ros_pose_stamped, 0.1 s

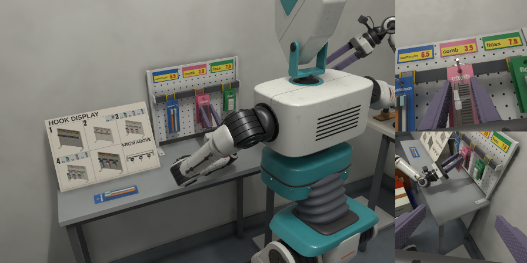R 288 -336 397, 53 58 -63, 76 -65 3, 128. L 594 63 211, 85 -10 52, -11 -99 0, 35. Base. Camera -649 733 804, 80 -40 -45, -47 -88 -6
right_pose: {position: {x: 0.2882, y: -0.3356, z: 0.3967}, orientation: {x: -0.817, y: -0.382, z: -0.400, w: 0.165}}
right_gripper: {position: 0.1280}
left_pose: {position: {x: 0.5945, y: 0.0628, z: 0.2106}, orientation: {x: 0.489, y: -0.027, z: 0.871, w: 0.050}}
left_gripper: {position: 0.0353}
base: {forward: 0.0000, left: 0.0000, turn_left: 0.000}

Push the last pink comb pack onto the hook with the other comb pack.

right_pose: {position: {x: 0.2884, y: -0.3356, z: 0.3967}, orientation: {x: -0.817, y: -0.382, z: -0.400, w: 0.165}}
left_pose: {position: {x: 0.5944, y: 0.0629, z: 0.2089}, orientation: {x: 0.493, y: -0.028, z: 0.868, w: 0.049}}
left_gripper: {position: 0.0520}
